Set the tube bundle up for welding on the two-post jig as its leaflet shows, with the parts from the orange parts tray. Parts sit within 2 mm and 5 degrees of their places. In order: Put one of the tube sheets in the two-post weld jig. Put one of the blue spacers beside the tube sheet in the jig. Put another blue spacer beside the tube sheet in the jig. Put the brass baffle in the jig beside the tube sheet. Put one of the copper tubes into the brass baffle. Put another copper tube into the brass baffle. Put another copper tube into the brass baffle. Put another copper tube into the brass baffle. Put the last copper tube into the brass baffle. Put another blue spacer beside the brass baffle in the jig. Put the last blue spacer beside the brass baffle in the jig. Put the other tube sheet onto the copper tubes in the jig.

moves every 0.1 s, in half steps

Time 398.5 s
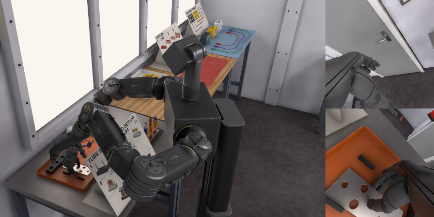C532 R404801576513595529463532413015t513519604i519547604m506547604r492536547l482535543e454702611 L429694476500600501599500511081t513510603i518411604m503410605r489410602l476412586e495660416

R512498524i499490500r500499502l500500501
R508498517t500498500i500494500m499493499r500499503l500499502
R507500510
Rt500502500i500498499m499495498
Ri500498499l501500500
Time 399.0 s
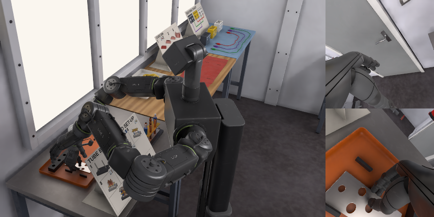C532 R405801579513595530463532413009t513519604i519539604m505542605r492535550l482534545e455701612 L429694476500600501599500511081t513510603i518411604m503410605r489410602l476412586e495660416

Rt500501500i500499500l501500500
Rt500499500l501500501
Rr500500501l500500501
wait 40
R501494501
R501488501t500502500i500503500m500499499r500499501l500500501e503502506
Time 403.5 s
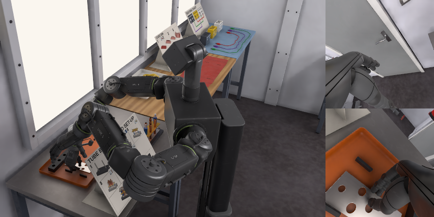C532 R405800579513595530463532413009t513519604i519539604m505542605r492535551l482534546e455701612 L429694476500600501599500511081t513510603i518411604m503410605r489410602l476412586e495660416

R501480501496500501500t499501500i501512501m500509500r500500502
R503478503490500504500t499506500m500511500l500500502
R508482512481498507500t499500501i500513501m500516501r500500502
R512490524474498511500t500494501i500517501m500516501
R516498534470498512500t500487500i500519500m500518500r500500502l500500501
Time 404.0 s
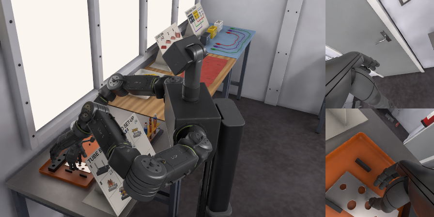C532 R406798581509597520462522410028t512518605i520558606m505560605r492535553l482534548e458701619 L429694476500600501599500511081t513510603i518411604m503410605r489410602l476412586e495660417

R516502537467498515500t500483500i500521500m500518500r500499502l501499502
R515506533464498515500t500482500i500519500m500518500
R511510526467498515500t500486500i500513500m500513500
R507510516473500512500
R505510509481500509500
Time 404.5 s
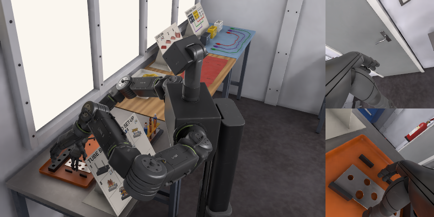C532 R408799585500600499463499407071t512497604i520581606m505581605r492534555l483533550e468710629 L429694477500600501599500511081t513510603i518411604m503410605r489410602l476412586e495660417

R501510501489500505500
R502512496
R499510493i500501500
R499510490
R499506490
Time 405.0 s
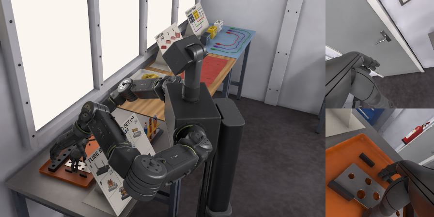C532 R407801585498600496463495407073t512496604i520582606m505581605r492534555l483533550e469713629 L429694477500600501599500511081t513510603i518411604m503410605r489410602l476412586e495660417

R499502490
R499502490
R497502491t501504501
R499502493t501505501
Rt501507501
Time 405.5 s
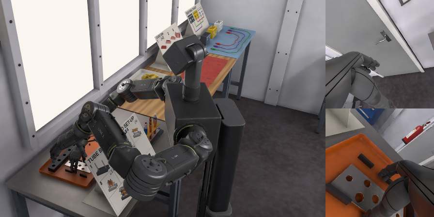C532 R406802583498600496463496407076t513493604i520582606m505581605r492534555l483533550e468714628 L429694477500600501599500511081t513510603i518411604m503410605r489410602l476412586e495660417

hold
Rt500508502
Rt500508502
Rt500509502
hold
Rt500508501i500499500m500498500
R502504496t500511502i500497501m500496500r500500498l500500499
R500504494t500513502i500496501m500495500l500500498
Rt500512502r500500497
Rt500511502l500500498
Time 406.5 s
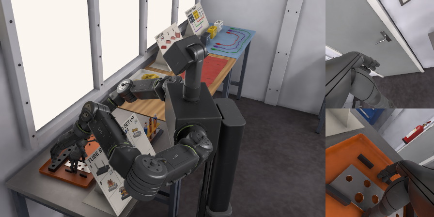C532 R406802583499600496462496407070t513494604i520578607m506577605r492534553l482533548e468714627 L429694477500600501599500511081t513510603i518411604m503410605r489410602l476412586e495660417

Rt500509501i500500499r500500498l500500498
R502504496t500508501i500501499m500501500r500500498
Rl500501498
Rt500508501r500501499l500501499
Rt500509501m499500500r500501500
Rt500514502i500497501m499497500
Rt500518502i499496501m499496500r500501499l500500499
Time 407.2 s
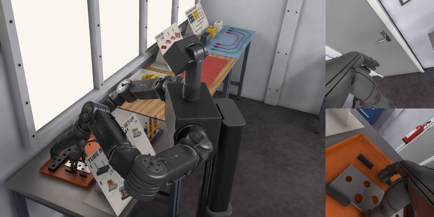C532 R406802583499600496463496407071t513494604i520578606m505577605r492534551l482534546e468714627 L429694477500600501599500511081t513510603i518411604m503410605r489410602l476412586e495660417

Rm500496500r500500498
Ri500497500r500500498l500501498
Rm500497500r500500498
R502504496t500515501
Rt500516501i500499500
Ri500499500m500498500r499501499l500500499
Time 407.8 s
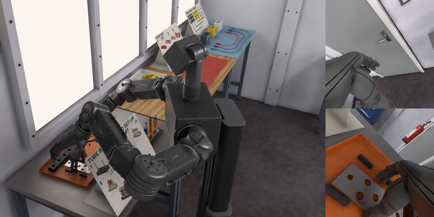C532 R406802583499600497462496407063t513498605i520574606m506573605r492535548l482535543e468713627 L429694477500600501599500511081t513510603i518411604m503410605r489410602l476412586e495660417

Ri500498499
Rt501515500
Rm499498500r500501499
Rt501516500i500498500m499497499
Rt501515499i500497500m500496499
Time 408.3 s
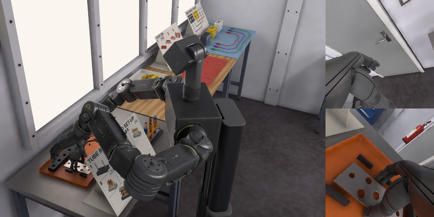C532 R406801583499600497462496407055t513503605i520571605m505570605r491536547l482535543e468713627 L429694477500600501599500511081t513510603i518411604m503410605r489410602l476412586e495660417

Rt500515499i500496500m500496499
Rt500515499i500496500m500496500
Rt500515499i500495500m500495500
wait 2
Rt501511500i500498500m500498500r500500501l500500501
Rr500499502l501500502
Rl501499502
